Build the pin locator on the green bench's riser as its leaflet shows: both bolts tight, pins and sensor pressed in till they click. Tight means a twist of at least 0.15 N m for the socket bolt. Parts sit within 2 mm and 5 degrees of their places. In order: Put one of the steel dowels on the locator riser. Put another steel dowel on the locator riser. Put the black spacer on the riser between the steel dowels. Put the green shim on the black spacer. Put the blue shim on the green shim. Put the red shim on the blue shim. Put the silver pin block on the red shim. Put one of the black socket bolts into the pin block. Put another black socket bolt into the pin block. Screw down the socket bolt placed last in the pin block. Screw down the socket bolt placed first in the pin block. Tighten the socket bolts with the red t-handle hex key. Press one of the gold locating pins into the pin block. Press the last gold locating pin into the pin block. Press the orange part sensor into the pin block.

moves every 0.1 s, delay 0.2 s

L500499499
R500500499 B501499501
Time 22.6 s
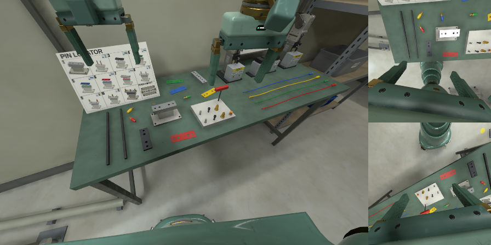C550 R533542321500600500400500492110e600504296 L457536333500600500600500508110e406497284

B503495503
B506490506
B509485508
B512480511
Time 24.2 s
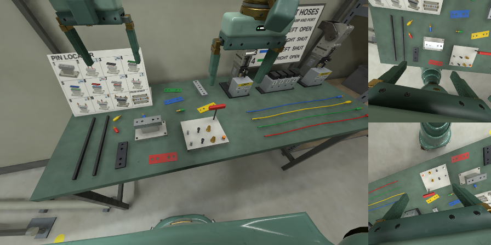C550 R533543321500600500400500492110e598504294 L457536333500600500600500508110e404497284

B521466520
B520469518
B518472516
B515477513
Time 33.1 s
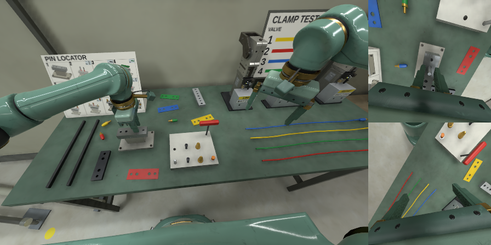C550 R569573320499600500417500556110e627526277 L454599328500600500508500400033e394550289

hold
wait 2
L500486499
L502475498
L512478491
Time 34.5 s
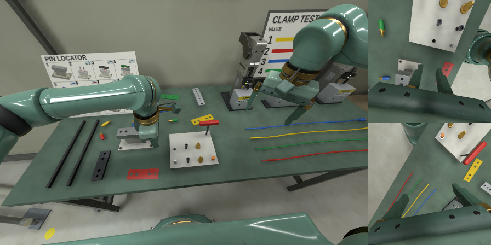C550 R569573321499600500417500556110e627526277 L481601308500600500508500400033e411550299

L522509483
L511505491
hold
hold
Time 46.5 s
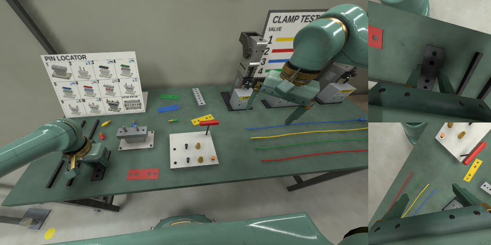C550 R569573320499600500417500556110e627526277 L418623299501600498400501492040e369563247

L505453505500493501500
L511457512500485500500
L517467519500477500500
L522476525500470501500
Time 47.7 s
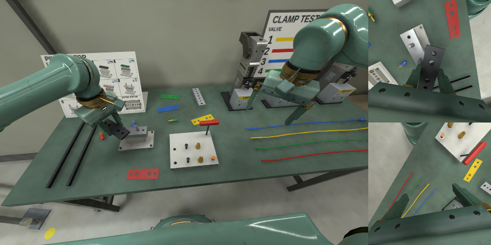C550 R569573320500600500417500556110e627526277 L439591323500600498454498411040e383548279

L520495522501472500500e521494518
L512505513501482500500
L505512505501492500500
L501510501
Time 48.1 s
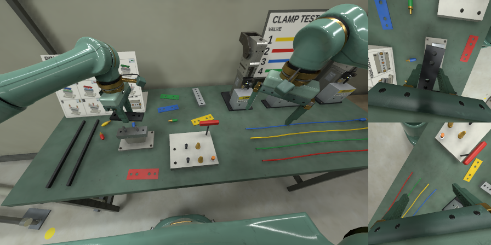C550 R569573320499600500417500556110e627526277 L450587335500600499504499400040e394543290

hold
L500499499500500499500
hold
L499499498
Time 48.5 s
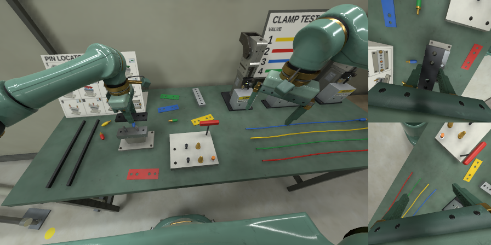C550 R569573320499600500417500556110e627526277 L451591336500600500508500400040e395545290

L498500491
L497502483500500499500
L496502480
L496502483499499498500
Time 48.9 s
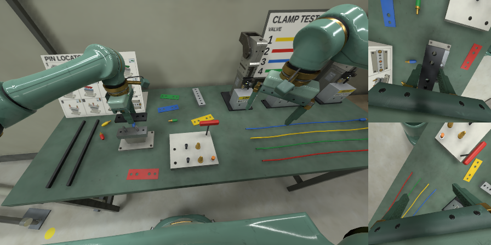C550 R569573320499600500417500556110e627526277 L450592333500600500508500400040e392546288

L498503490
L500505496
L501505499
L500504499
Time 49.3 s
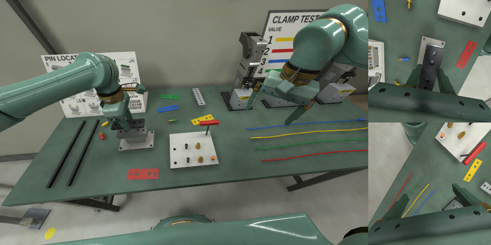C550 R569573320499600500417500556110e627526277 L449594328503600499509499400040e389547285

L500502499
hold
hold
L500498500
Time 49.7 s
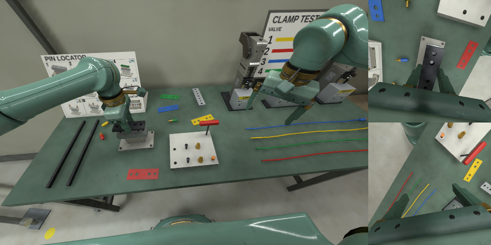C550 R569573320499600500417500556110e627526277 L449596328503600499509499400040e389548285

L500499500
L500504499
L500510498
L500512498
L500511498
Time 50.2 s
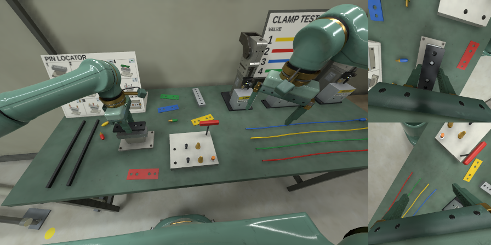C550 R569573320499600500417500556110e627526277 L449597328502600499509499400040e389549285

L500507499
L500504499
hold
hold
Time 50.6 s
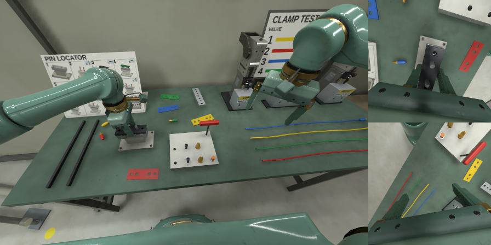C550 R569573320499600500417500556110e627526277 L449602327502600499509499400040e389552284

L500499499
hold
L500500499500500500521
hold
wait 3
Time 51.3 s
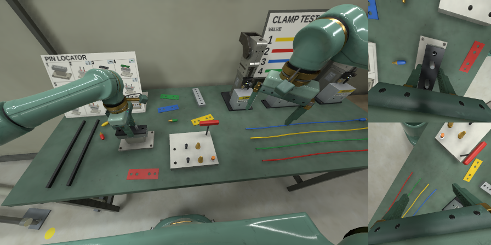C550 R569573320499600500417500556110e627526277 L449602327503600499509499400047e389552284

hold
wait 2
L500489499
L500477499
L497469496
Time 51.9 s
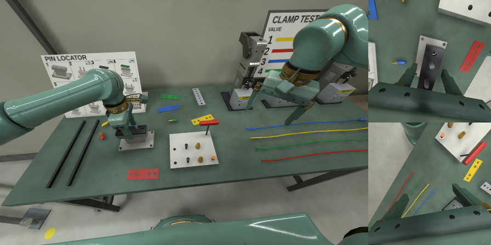C550 R569573320499600500417500556110e627526277 L449602327503600499509499400061e389552284

L494468490
L488481478
L483496469
L484504471
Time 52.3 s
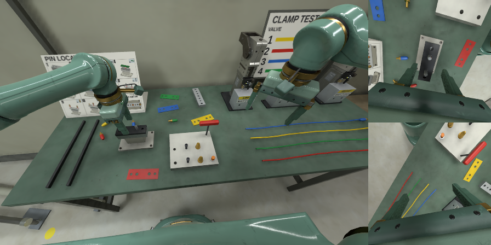C550 R569573320499600500417500556110e627526277 L447590324503600500509499400061e385544282

L488504479
L494502489
hold
L500500499
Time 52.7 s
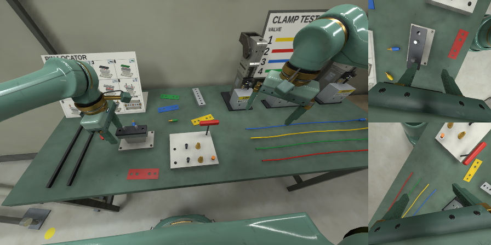C550 R569573320499600500417500556110e627526277 L441591315503600500509500400061e379544276

hold
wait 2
B500499503
B501498510
B502498521
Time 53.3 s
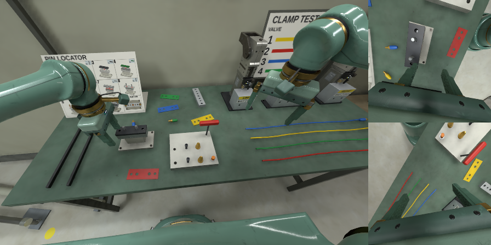C550 R569573320499600500417500556110e627526277 L441591314503600499509499400061e378544275

B503496532
B503494543
B504493552
B505493560
